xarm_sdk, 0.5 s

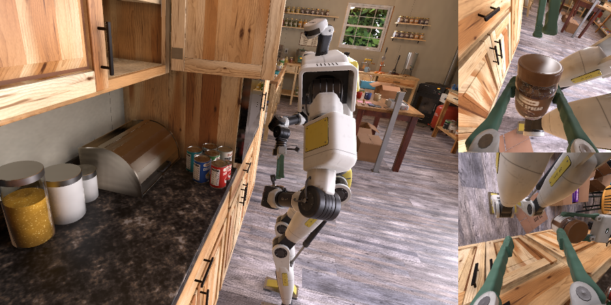R 147 -104 831, -13 52 -84, -14 83 54, 99. L 144 54 780, -7 -84 -54, -99 0 11, 74. Camera 159 1369 1590, 18 -90 -41, -97 -23 9
right.set_servo_cartesian([147.1, -103.6, 830.7, 147.6, -1.8, -169.0])
right.set_gripper_position(681)
left.set_servo_cartesian([143.6, 54.5, 780.4, 168.1, -56.2, -80.3])
left.set_gripper_position(507)

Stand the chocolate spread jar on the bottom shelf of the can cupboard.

right.set_servo_cartesian([147.1, -110.8, 830.2, 147.6, -1.9, -169.0])
left.set_servo_cartesian([181.1, 122.9, 878.1, 170.9, -65.2, -82.6])
left.set_gripper_position(423)
